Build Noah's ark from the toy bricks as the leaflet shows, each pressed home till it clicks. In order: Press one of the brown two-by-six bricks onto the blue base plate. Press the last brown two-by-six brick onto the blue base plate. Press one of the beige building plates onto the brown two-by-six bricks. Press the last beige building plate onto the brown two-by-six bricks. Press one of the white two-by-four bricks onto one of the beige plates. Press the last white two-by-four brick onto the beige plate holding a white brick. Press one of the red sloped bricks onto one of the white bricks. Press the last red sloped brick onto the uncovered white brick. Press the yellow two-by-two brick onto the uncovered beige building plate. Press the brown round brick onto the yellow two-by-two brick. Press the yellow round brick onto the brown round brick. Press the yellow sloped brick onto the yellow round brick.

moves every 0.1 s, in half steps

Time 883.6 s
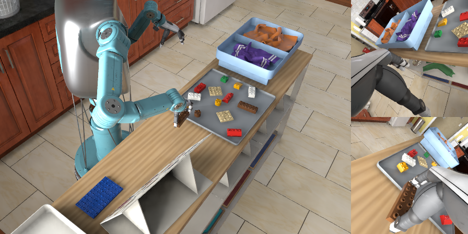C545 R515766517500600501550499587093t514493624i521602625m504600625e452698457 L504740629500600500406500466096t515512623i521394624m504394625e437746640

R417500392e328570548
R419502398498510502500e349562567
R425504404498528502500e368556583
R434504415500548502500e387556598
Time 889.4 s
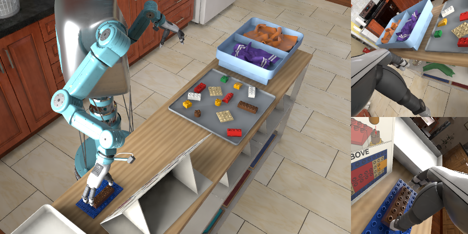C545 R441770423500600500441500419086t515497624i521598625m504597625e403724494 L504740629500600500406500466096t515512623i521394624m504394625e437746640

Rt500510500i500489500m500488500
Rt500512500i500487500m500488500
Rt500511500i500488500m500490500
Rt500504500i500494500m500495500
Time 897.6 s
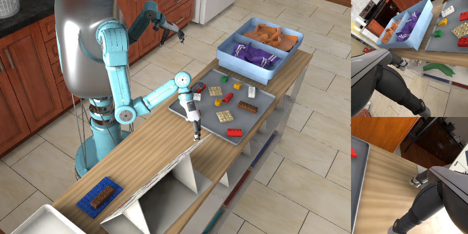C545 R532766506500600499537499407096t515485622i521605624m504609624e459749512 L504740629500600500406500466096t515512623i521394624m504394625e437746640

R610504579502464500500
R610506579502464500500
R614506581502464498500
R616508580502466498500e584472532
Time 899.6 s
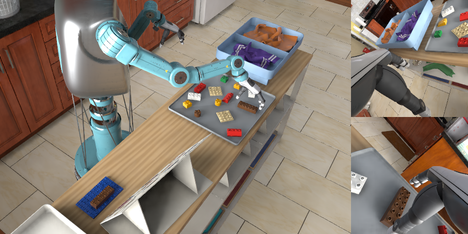C545 R600771554500600499586500449096t515485622i521606624m504609624e510720539 L504740629500600500406500466096t515512623i521394624m504394625e437746640

R498532502
R500532500
R500526500
R500516500
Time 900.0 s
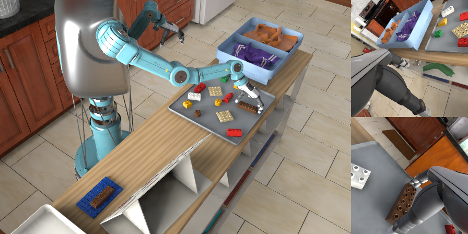C545 R600776554499600499586500449096t515485622i521606624m504609624e510720540 L504740629500600500406500466096t515512623i521394624m504394625e437746640

R500508500
hold
hold
hold
Rt500506502i500495501m500496501
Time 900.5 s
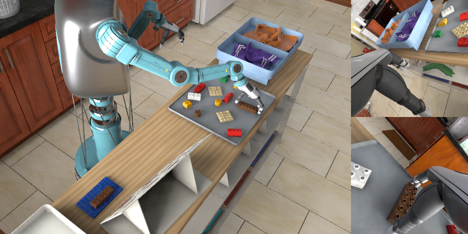C545 R600777554500600499586500449096t515485622i521606624m504608624e510720540 L504740629500600500406500466096t515512623i521394624m504394625e437746640

hold
Ri500495501
Rt500498500i500503499m500496501
Rm500494501
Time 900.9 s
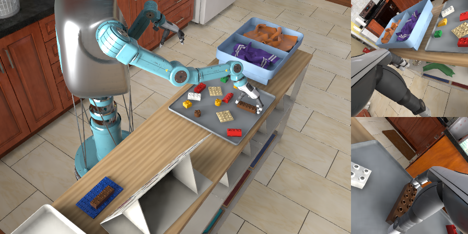C545 R600777554500600499586500449096t515487623i521600626m505603625e510720540 L504740629500600500406500466096t515512623i521394624m504394625e437746640

hold
Rm500495500
Rm500496500
Rm500496500
Rm500495500
Rt500504502i500501500m499500500
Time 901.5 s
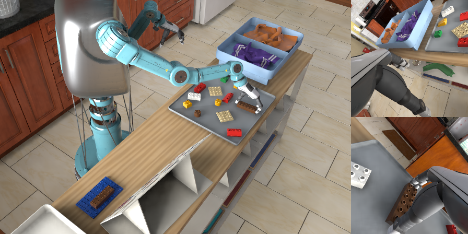C545 R600777554500600499586500449096t515486622i521601626m505596626e510720540 L504740629500600500406500466096t515512623i521394624m504394625e437746640

Rt500510503i500498501m500499500
Rt500515504i500494502m500498500
R500502500m500495500
Rt500513503i500493502m500492500
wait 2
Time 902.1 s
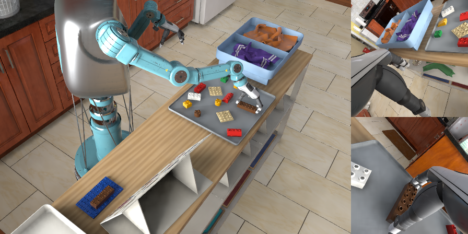C545 R600777554500600499586500449094t515489624i521599626m504597625e510720540 L504740629500600500406500466096t515512623i521394624m504394625e437746640

hold
hold
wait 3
R500494500
R498482498
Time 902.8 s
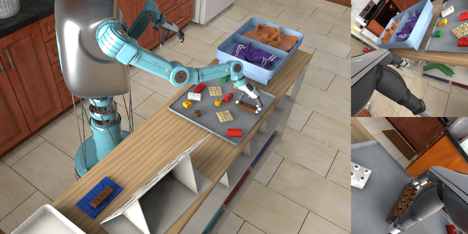C545 R599776554499600499586500449094t515489623i521599626m504597625e510720540 L504740629500600500406500466096t515512623i521394624m504394625e437746640

R492460492500502498500
R477446485500506498500
R446456463500514500500
R415476442500522502500
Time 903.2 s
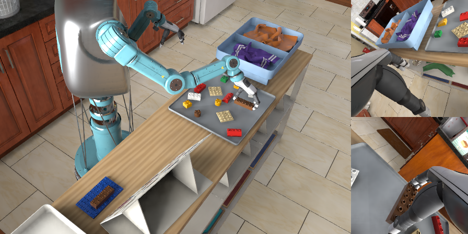C545 R592768548500600499582499443093t515489623i521599626m504597625e506726534 L504740630500600500406500466096t515512623i521394624m504394625e437746640

R394492429500530502500
R386496427500534502500
R382498426500538502500
R380498426500540502500e424544452
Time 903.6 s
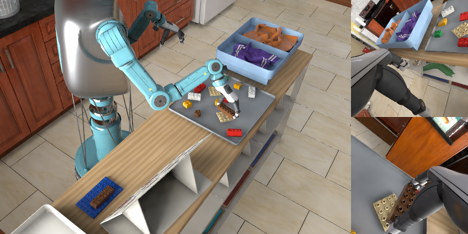C545 R571766535500600500568500427093t515489623i521599626m504597625e490740524 L504740629500600500406500466096t515512623i521394624m504394625e437746640

R380498424498540502500e424536454
R380498422498542502500e420530464
R378498420500544502500t499513503m501493500e411530488 L500500500
R380500420500544502500e405530513
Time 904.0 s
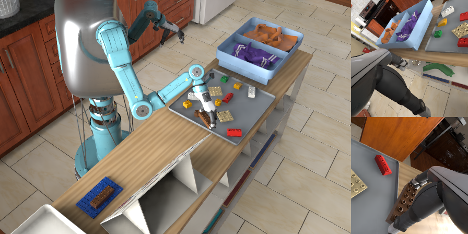C545 R543766517501600501541500409093t515489623i521599626m504597625e472747516 L504740629500600500406500466096t515512623i521394624m504394625e437746640

R380502420498544502500e406528537
R382502420498544502500e410520546
R382502416498546504500e418512538
R384500412498546502500e425504524
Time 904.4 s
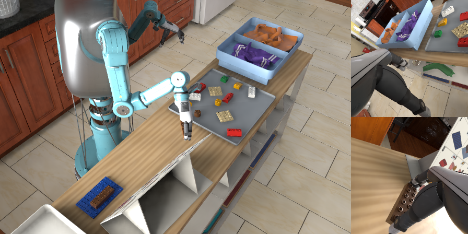C545 R519766500500600501510501401093t514489623i521598626m505597625e453751524 L504740629500600500406500466096t515512623i521394624m504394625e437746640

R386500411498544502500e433500513
R388502413498544502500
R390504411498544502500
R389506409498542502500e443490483
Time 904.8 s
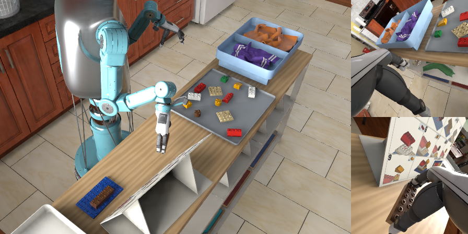C545 R495766481500600500479500402093t514489623i521598627m505597625e440751525 L504740629500600500406500466096t515512623i521394624m504394625e437746640

R389506407498540502500e438486467
R389504405500538502500e436480455
R391502405500536500500e436474453
R391500407498534500500e434468453
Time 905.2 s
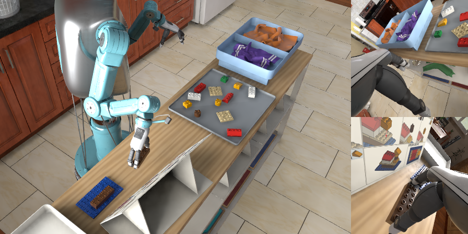C545 R473767462500600501454501411093t514489623i521598627m505597625e426747517 L504740629500600500406500466096t515512623i521394624m504394625e437746640

R392498411498530502500e436466459
R392498413498526502500e445470473
R392498413498516500500e441464479
R392500415t501512503i499496501e429452477
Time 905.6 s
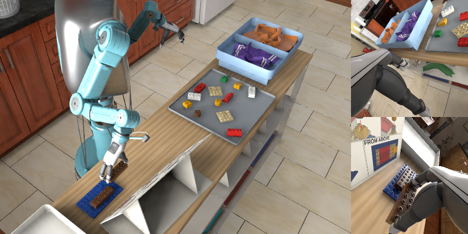C545 R450766443500600500441500419093t514489623i521598627m505596625e414740510 L504740629500600500406500466096t515512623i521394624m504394625e437746640

R406500424e439452479
R425500434e463468484
R448500450e481480489
R462502466
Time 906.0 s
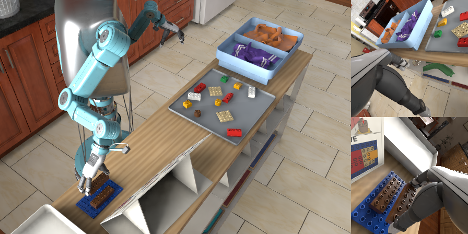C545 R436767431500600500441500419093t515489623i521598626m505596625e405732507 L504740629500600500406500466096t515512623i521394624m504394625e437746640

R479500483
hold
R500500500
hold
hold
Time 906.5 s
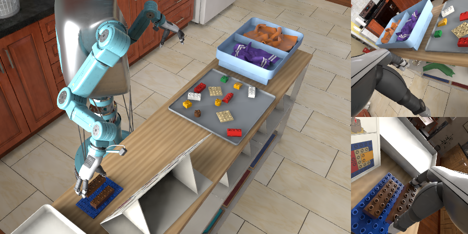C545 R434767429500600500441500419093t515489623i521598626m505596625e404731506 L504740629500600500406500466096t515512623i521394624m504394625e437746640

R504508496
R506516494498500498500
R506524496498500496500
R502530500498500496500e496500506
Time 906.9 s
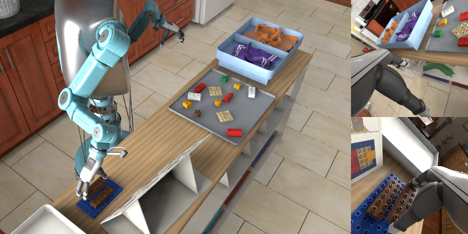C545 R435770428501600499441500419093t515489623i521598626m505596625e405732507 L504740629500600500406500466096t515512623i521394624m504394625e437746640

R502526500e488492503
R500520498498500498500e490490498
R502514496e496494496
R504512496e502500496
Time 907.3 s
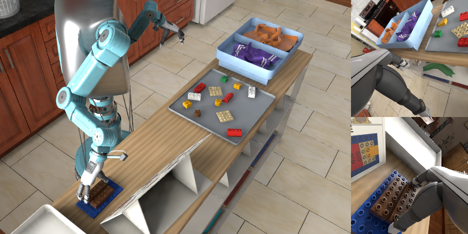C545 R435774428502600498441500419093t515489623i521598626m505596625e403731507 L504740629500600500406500466096t515512623i521394624m504394625e437746640

R506508496
R504506498
R502506500
R502508500
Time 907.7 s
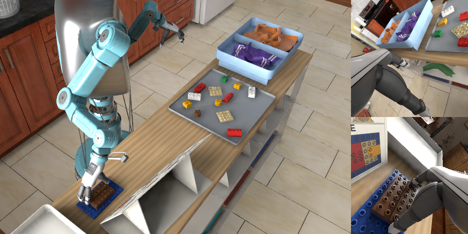C545 R436775427502600498441500419093t515489623i521599626m505596625e404731506 L504740629500600500406500466096t515512623i521394624m504394625e437746640

R500506500
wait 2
R500504500t500506501i500498500m500497500
Rt500501500i500501500m500500501
R502502500t500499500m500501500
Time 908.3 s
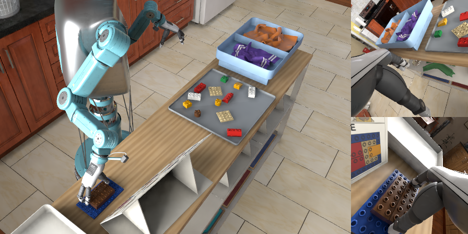C545 R436776427502600498441499419095t515488623i521599626m504597626e404732506 L504740629500600500406500466096t515512623i521394624m504394625e437746640

R502498502t500499499i500502499m500502500
R502490500502500502500t500498499i500503499m500502500
R500482500t500496498i500504499m500503500
R502474500502500504500i500506498m500503500
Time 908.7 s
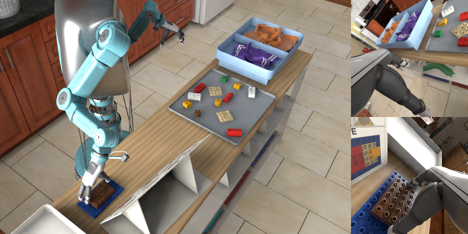C545 R436773427501600499441499419096t515485621i521601626m504600626e404731506 L504740629500600500406500466096t515512623i521394624m504394625e437746640

R502474502504500504500t500498499m500506500
R502484502t500501500i500505498m500508498
Rt500502501
Ri501506498m500504499
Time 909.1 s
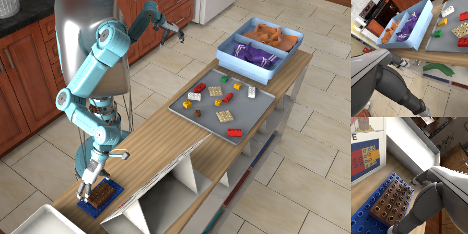C545 R436770428500600500441500419096t515485621i520602625m504608624e404730504 L504740629500600500406500466096t515512623i521394624m504394625e437746640

hold
hold
Rt500505502i500493501m500495501
Rt500510503i500488502m500489501
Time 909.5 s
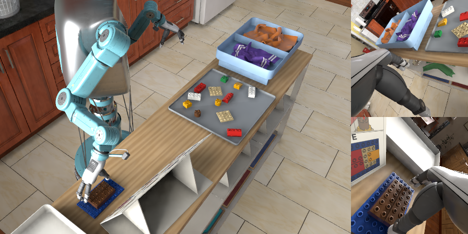C545 R436770428500600500441500419096t515488623i521601626m504606625e404730504 L504740629500600500406500466096t515512623i521394624m504394625e437746640

Rt500511502i500488501m500488501
Rt500509501m500488500
Rt500510500i500498498m500488500
Rt500512500i500495499m500488500
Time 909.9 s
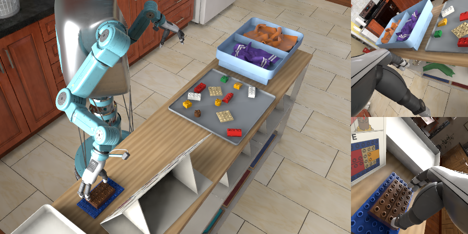C545 R436770428500600500441500419074t515501625i521591626m504590625e404730504 L504740629500600500406500466096t515512623i521394624m504394625e437746640

Rt500511500i500490499m500488500
Rt500511500i500490500m500495500
Rt500504500i500496500m500495500
Rt500503500i500496500
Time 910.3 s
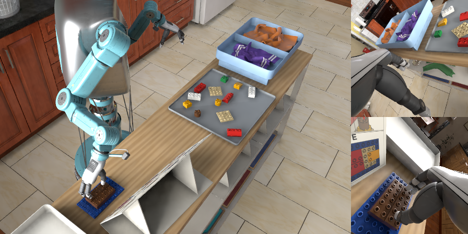C545 R436770428500600500441500419055t515512625i521582626m505581625e404730504 L504740629500600500406500466096t515512623i521394624m504394625e437746640

Ri500498500m500499500
Rt500511499i500491499m500496499
Rt500500499i500499500m500499500
Rt500509499i500494499m500496499
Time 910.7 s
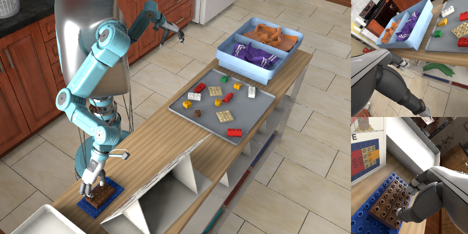C545 R436770428500600500441500419046t515517624i521577625m505578625e404730504 L504740629500600500406500466096t515512623i521394624m504394625e437746640

Rt500497500i500503500m500501500
hold
R500504500
R500512500
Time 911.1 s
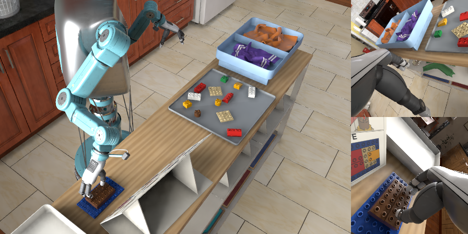C545 R436771428500600500441500419048t515515624i521579625m505579625e404730504 L504740629500600500406500466096t515512623i521394624m504394625e437746640

R498520500
R498524502
R498530504i500502501
R498538504t500499501m499501501
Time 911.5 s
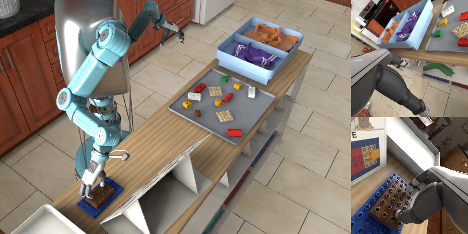C545 R436772427500600498441498419048t515514624i521578625m505578625e404731505 L504740630500600500406500466096t515512623i521394624m504394625e437746640

R498546506
R498552506
R498556508i501504501m500503501
Ri501505501
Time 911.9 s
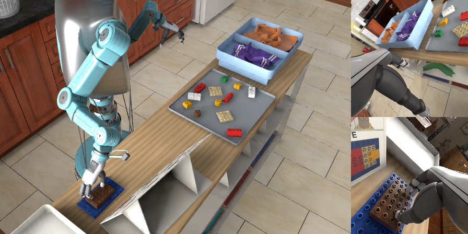C545 R436772427499600495442496419048t515513624i521576624m504577624e404731505 L504741630500600500406500466096t515512623i521394624m504394625e437746640

R500506494500500500500i501506502m500504502
Rt501501500i501506502m500505502
Ri501505501
Ri500499499
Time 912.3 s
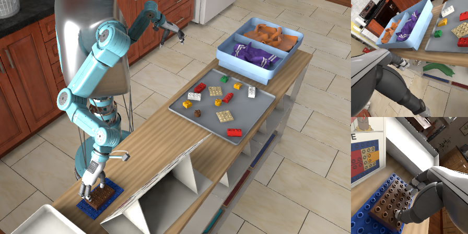C545 R436772426499600495442495419051t515514625i522582626m504578625e404731505 L504740630500600500406500466096t515512623i521394624m504394625e437746640

Rt501501500i500497499 L500500500
Rm499504501
R500504500
R502502502
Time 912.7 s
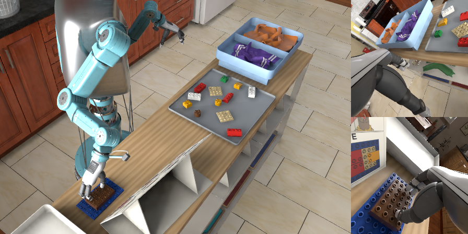C545 R436772426499600495442495419050t515515624i522579625m504579625e404731505 L504740630500600500406500466096t515512623i521394624m504394625e437746640

hold
R500494502m500504501
R500486500
R500482500m500501500
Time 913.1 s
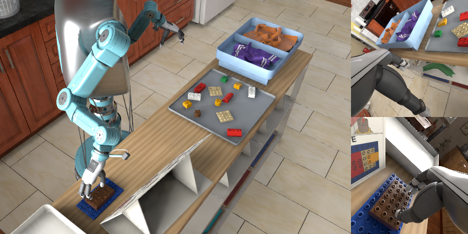C545 R436770426499600495442496419051t516515625i522579625m504583626e404731505 L504740629500600500406500466096t515512623i521394624m504394625e437746640

R500484500m500497499
R500490500
hold
Rt499500500
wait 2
Rt500499500i499500500m500499500
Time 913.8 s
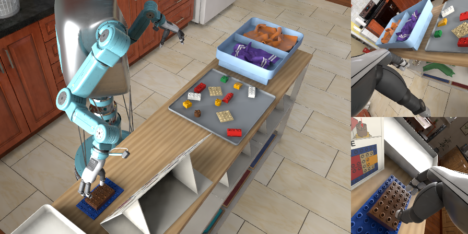C545 R436769426499600496442496419050t515515625i522579625m504580625e404731505 L504740629500600500406500466096t515512623i521394624m504394625e437746640

Rt500495501i498506501m500492497
Rt500486501i497514501m501478484
Rt500479500i495522499m502469466
Rt501479498i496520498m502474456
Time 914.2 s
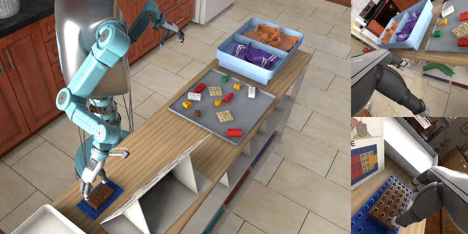C545 R436769426499600496442496419059t515501626i518594626m505557608e404731505 L504740629500600500406500466096t515512623i521394624m504394625e437746640

Ri497512497m502487470
hold
Rt500497499m500499494
hold
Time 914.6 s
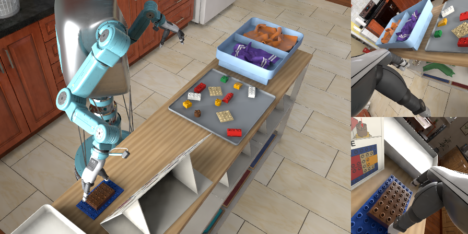C545 R436769426499600496442496419070t516488623i515602625m506544576e404731505 L504740629500600500406500466096t515512623i521394624m504394625e437746640

hold
hold
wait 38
R515498513500498500500t500509502i500496501
R530496531500494500500t500515501i500490500
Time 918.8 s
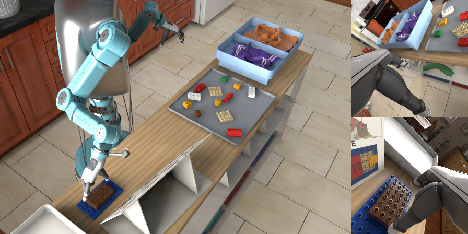C545 R437768427499600496442496419068t516489623i515601625m506543575e404731505 L504740629500600500406500466096t515512623i521394624m504394625e437746640

R550496548502490500500t500515499i500490500
R567498561502488500500t500511495i500493498
R584498576502484500500t499510489i499492490e517518513
R594498588502480500500t500509489i500490488e521520513
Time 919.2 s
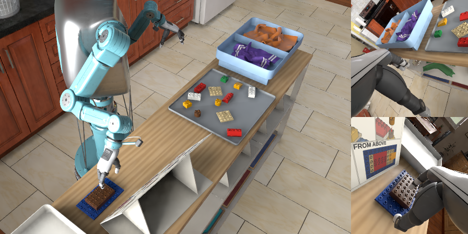C545 R450768440500600496449497414043t516507619i515587623m506543575e406734508 L504740629500600500406500466096t515512623i521394624m504394625e437746640

R599500593502476500500t500508499i500493498m500500498e529522511
R603502597502476500500t500500498i500501498m500500499e536526508
R601500597502474500500t500501496i500499496e544528504
R599498595504474500500t500509493i501492496m500500499e550528500
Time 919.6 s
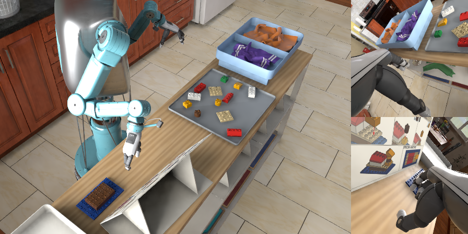C545 R471768460500600497465497406034t516513614i515581616m506543574e414739510 L504740629500600500406500466096t515512623i521394624m504394625e437746640

R599498595504472500500t500499498i500501498m500500501e560528497
R603500593502472500500t500500501i500499499e572534508
R603502593502472500500t500505500i501494497m500500498e586540540
R605502591504472500500t500499500i500501500m500501500e593538560
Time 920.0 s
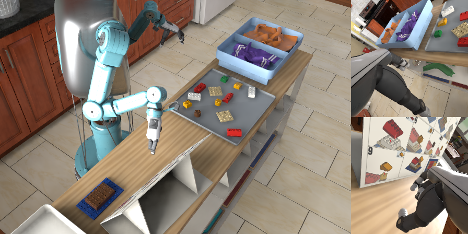C545 R492768480500600498485498401029t515516612i516577613m506543574e428747513 L504740629500600500406500466096t515512623i521394624m504394625e437746640

R605500591504472500500t500504498i500497499m500500498e593530560
R604500587502474500500t500495498i499505498m500500502e591520550
R606500585502474500500t500500499i500499499m500499500e588510542
R608500585502474500500t501504499i501495498m500500497e588502534
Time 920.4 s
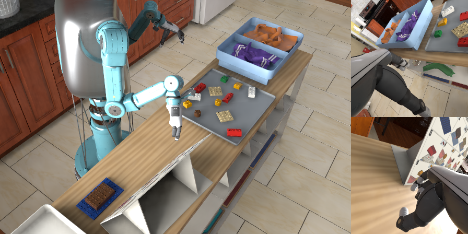C545 R514767498500600499504499400029t515516610i515578611m506543574e447751524 L504740629500600500406500466096t515512623i521394624m504394625e437746640

R610502585502476500500t500497500i500502499m500500501e588498532
R610504585502476500500t500496499e588492534
R610504583502478500500e588484536
R610502581502480500500e588478538
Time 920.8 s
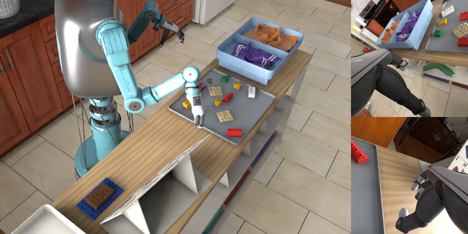C545 R537768516499600500521500402032t516514609i515579610m506543574e466749531 L504740629500600500406500466096t515512623i521394624m504394625e437746640

R614502581e592468546
R614502581502494498500
R602502571
R581504558
